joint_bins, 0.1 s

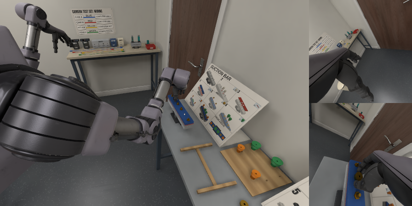R joints 36 4 76 12 -76 -12, 666 -282 103, 0 0 -100, 98 21 0, 28, tips 15 25 124, 22 67 126, 5 69 125, -11 40 66, -27 38 60. L joints 48 28 98 29 -108 4, 592 425 346, 0 0 -100, -100 0 0, 96, tips 15 12 123, 26 -105 124, 5 -106 125, -16 -106 122, -40 -102 103. Torso joints 516. Base. Camera -51 -409 623, 74 27 -62, 35 -94 1

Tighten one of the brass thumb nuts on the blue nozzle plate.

128 128 128 128 128 128 36 128 126 128 128 128 128 128 126 128 128 128 128 128 128 128 128 128 128 128 128 128 255 128 128 128 128 128 128 128 128 128 128 128 128 128 128 128 128 128 128 128
